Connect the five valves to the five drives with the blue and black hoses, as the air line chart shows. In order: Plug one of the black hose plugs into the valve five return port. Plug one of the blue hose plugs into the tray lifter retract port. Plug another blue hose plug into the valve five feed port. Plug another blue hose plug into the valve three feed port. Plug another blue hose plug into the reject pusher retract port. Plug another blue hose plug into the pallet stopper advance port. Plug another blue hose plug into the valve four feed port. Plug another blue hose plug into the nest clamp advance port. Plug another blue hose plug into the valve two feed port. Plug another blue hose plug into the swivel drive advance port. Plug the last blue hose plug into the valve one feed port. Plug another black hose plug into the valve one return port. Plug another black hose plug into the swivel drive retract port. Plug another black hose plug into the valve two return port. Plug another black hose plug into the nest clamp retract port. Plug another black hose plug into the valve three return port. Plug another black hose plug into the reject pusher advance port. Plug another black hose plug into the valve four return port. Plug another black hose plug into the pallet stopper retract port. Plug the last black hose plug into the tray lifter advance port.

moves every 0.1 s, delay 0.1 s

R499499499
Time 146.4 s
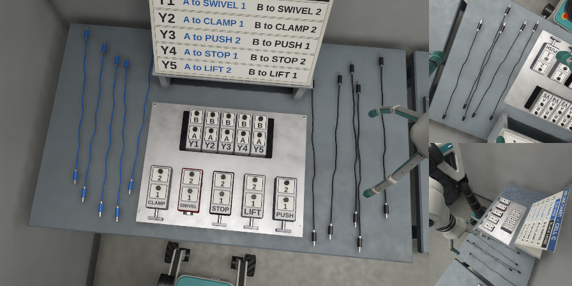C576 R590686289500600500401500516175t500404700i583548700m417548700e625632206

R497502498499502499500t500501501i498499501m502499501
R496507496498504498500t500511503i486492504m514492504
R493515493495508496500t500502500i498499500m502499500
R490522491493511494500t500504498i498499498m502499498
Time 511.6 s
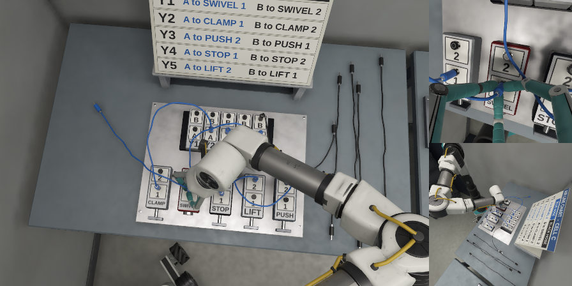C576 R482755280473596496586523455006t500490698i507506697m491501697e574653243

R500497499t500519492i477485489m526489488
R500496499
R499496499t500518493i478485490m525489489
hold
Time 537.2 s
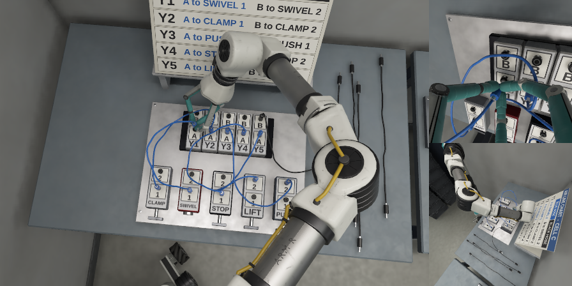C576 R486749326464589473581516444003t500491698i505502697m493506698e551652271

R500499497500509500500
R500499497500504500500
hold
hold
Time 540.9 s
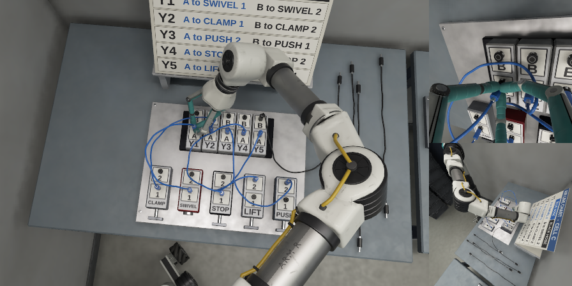C576 R486752325462589477575516436001t500492697i504502696m492506699e554652269

R500498499t500493501i508504502m496501500
Rt500490502i512507503m492503501
Rt500491502i513508503m491504501
Rt500496501i509506502m495503501
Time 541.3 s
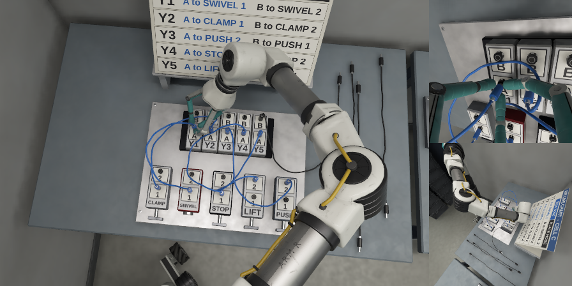C576 R486752325462589477575516436017t500484699i512507699m487507699e554652269

Ri506503501m499501500
R500497498501500499500
R498496497503498495500i502501500
R496494496507497491500i501500500
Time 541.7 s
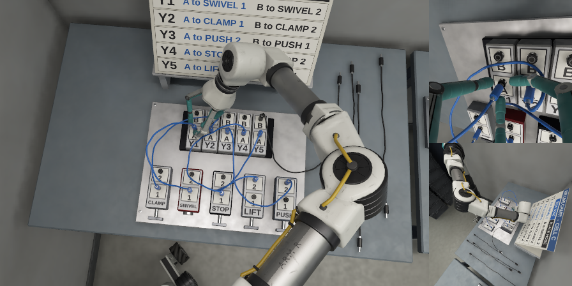C576 R486752325462590477575515436026t500482700i519511700m484509699e554652269

R494493495509495488500i499500500
R494493495510495487500i499499500
R494493496510495486500i497499500
R494494496510495486500
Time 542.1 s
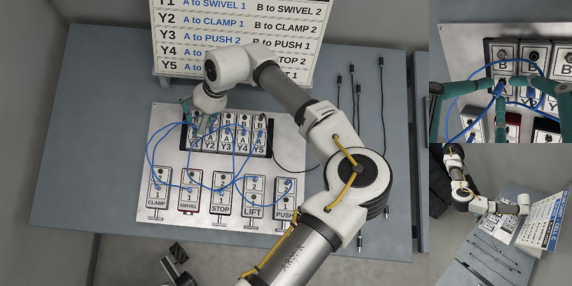C576 R485750324476596485580511442025t500482700i518510700m484509699e555651268

R494495496510495486500
R495497495510495486500i499499500
hold
hold
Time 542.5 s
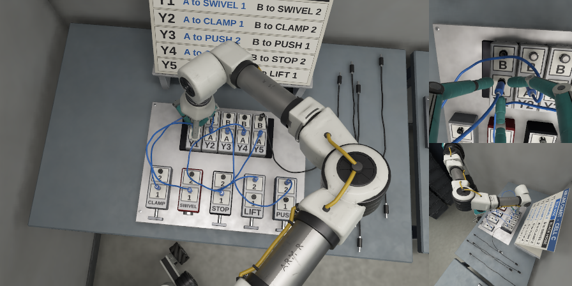C576 R485750324492600496585504447024t500482700i516509700m484509699e554650269

hold
hold
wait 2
R500500499t500503499i496498499m502498499
R500501499t500507498i491495497m508495498
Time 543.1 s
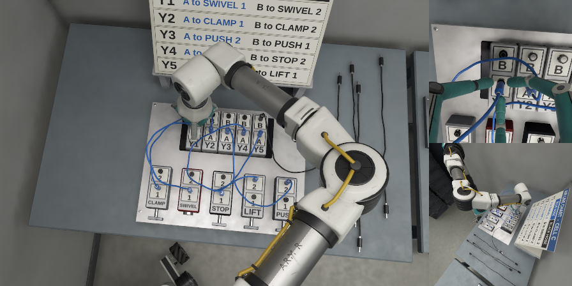C576 R485750324494600497585503448023t500482700i516509700m484509699e553650270

Rt500505500i496498500m504498500
Rm502499501
Rt500501499i497498499m503498499
Rt500509497i487493495m512493496
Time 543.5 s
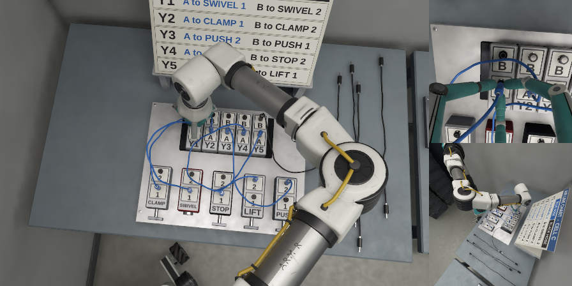C576 R485750324494600497585503448012t500487699i511506699m489507699e553650270

Rt500508497i490494496m510494496
Rt500509497i489494496m512493495
Rt500512496i486492494m515491494
Rt500513496i485491494m516490493
hold
Rt500512496m515489493
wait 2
R499500498
R499502498
R499504498
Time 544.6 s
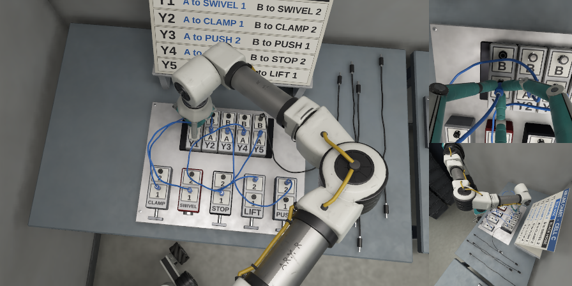C576 R485751324494600497585503448007t500489698i507504698m491506698e553650270

R500505498t500513496i484490493m516488493
R500505498500500499500t500515494i482488491m519486491
R500505498t500517494i479487490m521485490
Rt500518493i478487489m522484489
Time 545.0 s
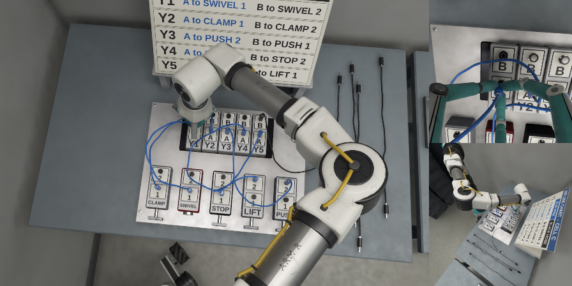C576 R485751324494600497585504448006t500489698i507504698m491506698e553650270

hold
R500504498500500500500i479486490
hold
R500505498t500520492i476484488m526482487
R500507498t500521492i475483487m527481486
R500509497
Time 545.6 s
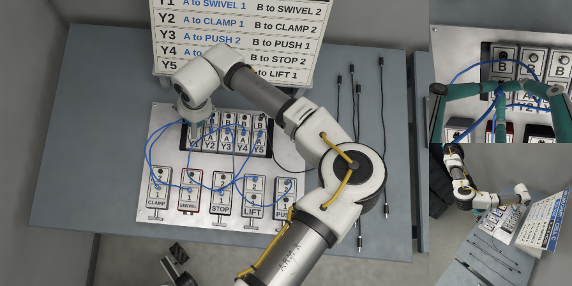C576 R485751324495600498585503448006t500490698i506504697m491506698e552650271

R500511497
hold
R500510498t500521491i473484486m528483486
hold
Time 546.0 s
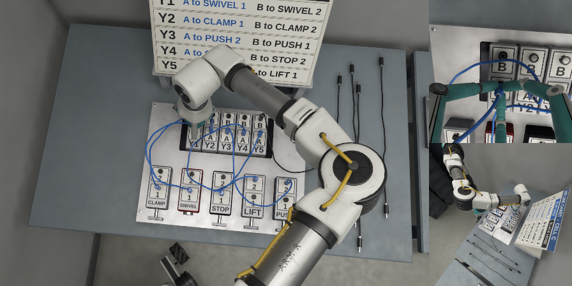C576 R485752324494600498585504448006t500490698i506504697m491506698e552650271

hold
R500502498t500520492i475484487m527483487
R500499498t500519493i476484488m526484488
R499497498
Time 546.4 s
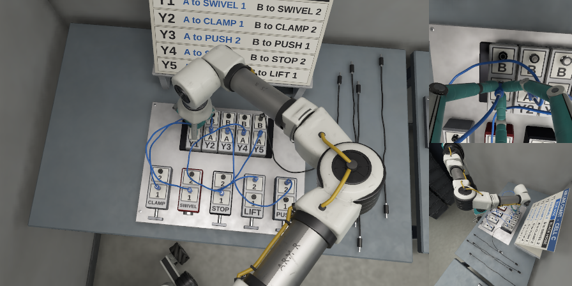C576 R485753324495600498585503448006t500490697i506505697m491506698e552650271

R499496498t500518493i477485488m524484488
R499496498
hold
hold
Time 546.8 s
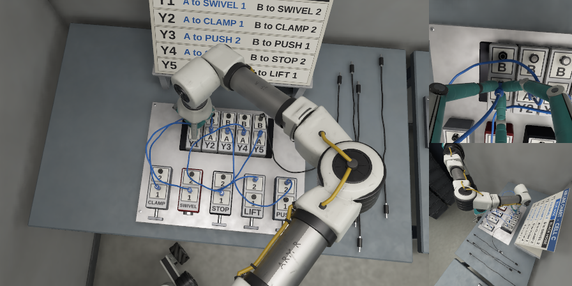C576 R485752324495600497585503448006t500490698i506505698m491506698e552650271

R499497498t500509497i489492495m512492495
R499498498t500501500i499500500m500500501
Rt500499500i501500500m499500500
R499497498t500498500i501500500m499500500
R500492498t500498499i501500499m499500499
R500486499t500498499i501501499m498501499
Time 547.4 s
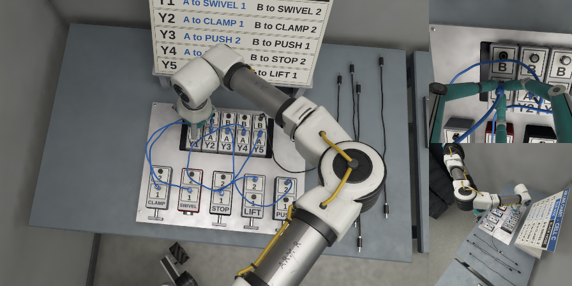C576 R485752324495600497585503448011t500488698i509506699m489508699e552650271

R501481499t500499500i501501499
R501476498
R501468498t500498501i504502501m498501501
R501459498t500496501i505502501m497501501
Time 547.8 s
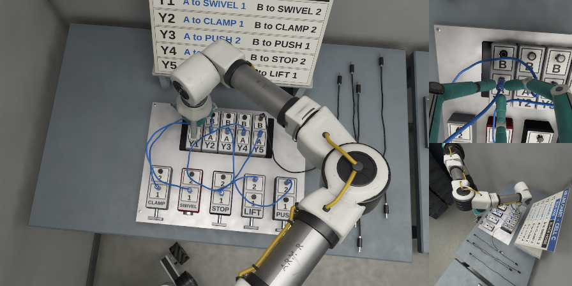C576 R485747324495600497585503448014t500486698i510507698m488508698e554649270

R500453498t500496501i505502501m497501501
R500451497t500497501i503501501
R499451498
R499453498m499500500
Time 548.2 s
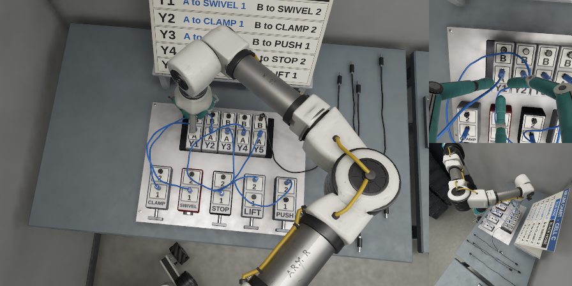C576 R485732324494600498585504448023t500482699i515510699m485509699e556648268

R499456499
R499460499
R499468499
R499477499
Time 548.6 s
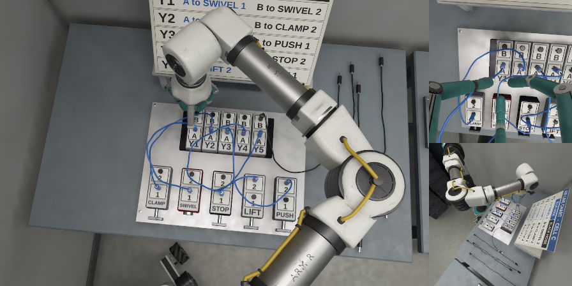C576 R485717324494600498585504448024t500481699i516510699m484509699e556647267

R499486499
hold
R500497498
hold
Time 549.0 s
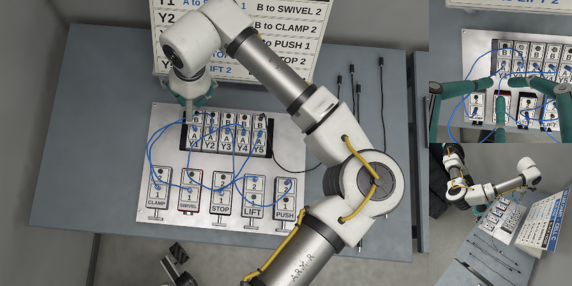C576 R485712324495600497585503448024t500481699i516510699m484509699e556646268

hold
B500499497
B500497489
B500493477
B500489465
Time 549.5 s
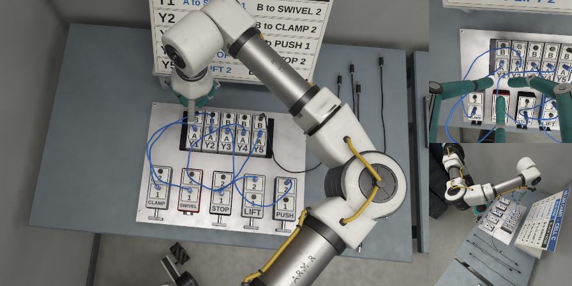C576 R487711324495600497585503447024t500481699i516510699m484509699e557646267

B500486454
B499483445
B499481437
B498480430
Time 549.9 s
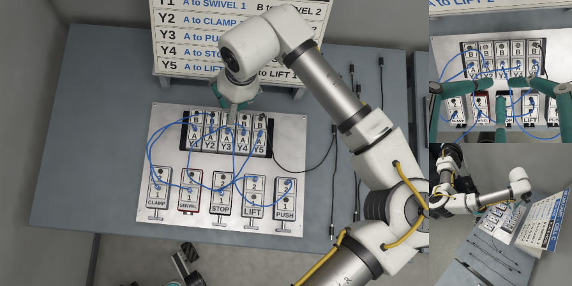C576 R513712322495600498577503436024t500481699i516510699m484509699e575646255

B498479425
B498478423
B499477423
B499478425
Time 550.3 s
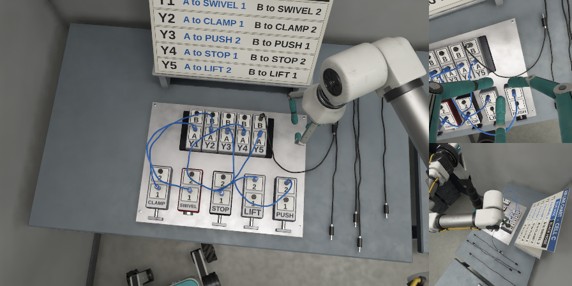C576 R555712310494600499561503421024t500481699i516510699m484509699e600646231

B498479428
B498480434
B499482442
B500486451
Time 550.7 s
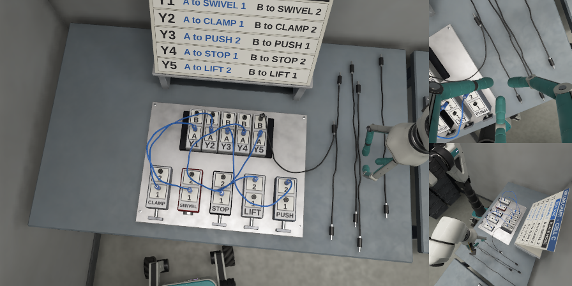C576 R592712289494600501542503409024t500481699i516510699m484509699e620646203

B500489461
B500492472
B500496484
hold
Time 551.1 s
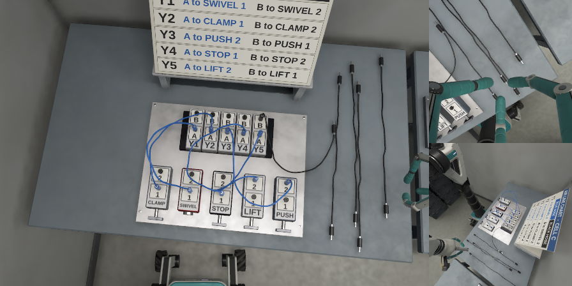C576 R611712275494600502531503405024t500481699i516510699m484509699e627646186

hold
hold
hold
hold
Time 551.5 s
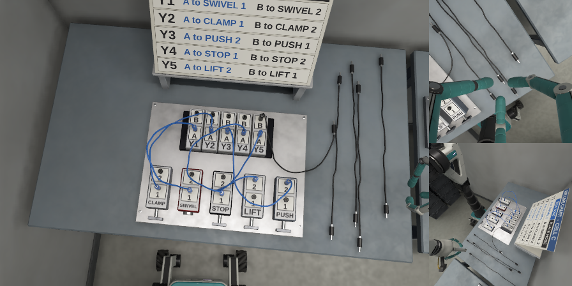C576 R611711274494600501530503405024t500481699i516510699m484509699e628646184

R498502499499503499500
R495505499497506498500
R490509498494511496500
R487512498492515494500
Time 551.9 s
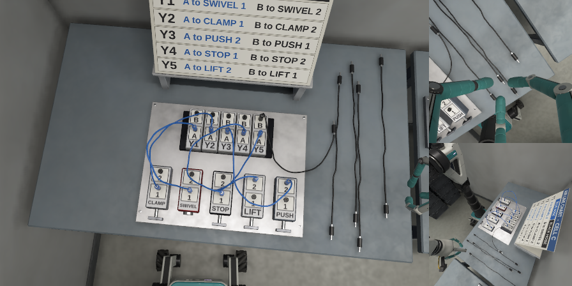C576 R611712273495600500527502404024t500481699i516510699m484509699e628646185

R485514498490517493500
R485515498490518493500
R486515498490518493500
R485515497490519493500
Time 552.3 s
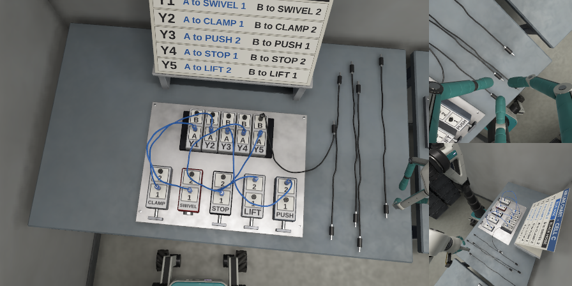C576 R607717272501599490509490401024t500481699i516510699m484509699e627646193

R485515497490519493500
R485515496490518493500
R486515497490518494500
R486515497490518494500
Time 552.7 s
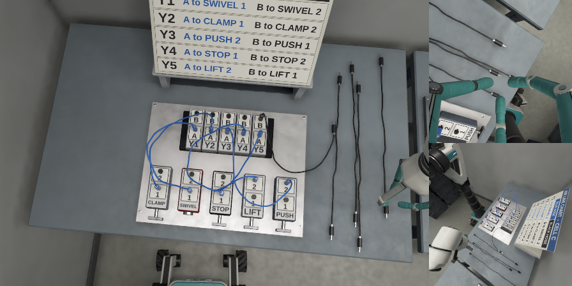C576 R603723271506597477485478403024t500481699i516510699m484509699e625647202

R487516497490518493500
R487516497490518493500
R487516496491518493500
R487515496491518493500
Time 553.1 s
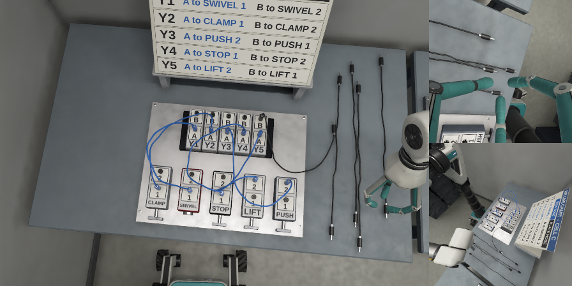C576 R599728269507593465464469412024t500481699i516510699m484509699e622649211

R487515497491518493500e490506522
R488516497490519493500
R488516497490519494500
R488517497490518494500
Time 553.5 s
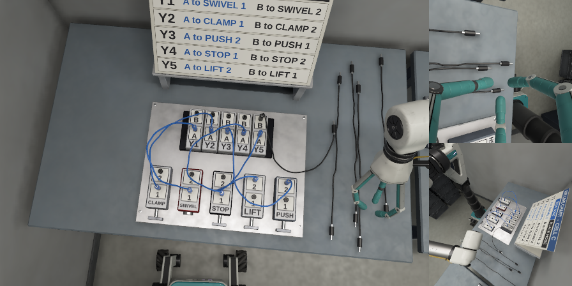C576 R595734268505588453443464426024t500481699i516510699m484509699e618652219

R488517496490518494500
R488518496490518493500
R487521494491518493500
R485526491491517494500
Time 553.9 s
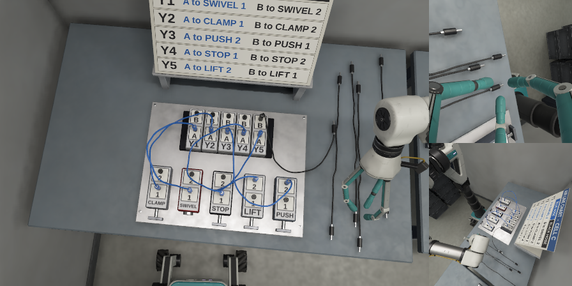C576 R591740266500581442426461445024t500481699i516510699m484509699e614656225

R485533487492516494500
R485539483492515495500
R486540482493513495500
R486538483494512496500
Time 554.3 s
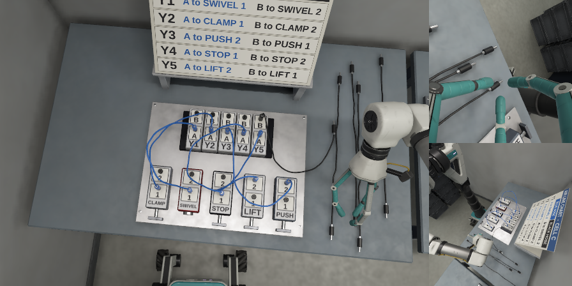C576 R586750262494575434414462465024t500481699i516510699m484509699e611662229

R488530486496509496500
R490522490497507497500
R493512493
hold
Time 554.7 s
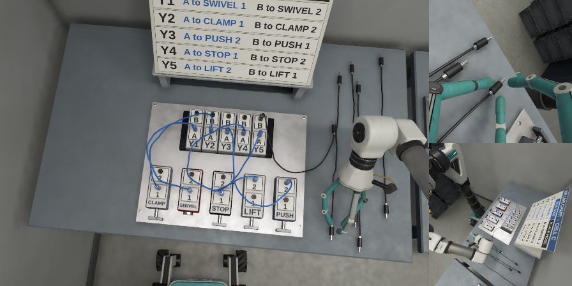C576 R582761257489571431409464478024t500481699i516510699m484509699e609668230

hold
hold
hold
R497502496500502500500
R495506493500503500500i500499500m501500500
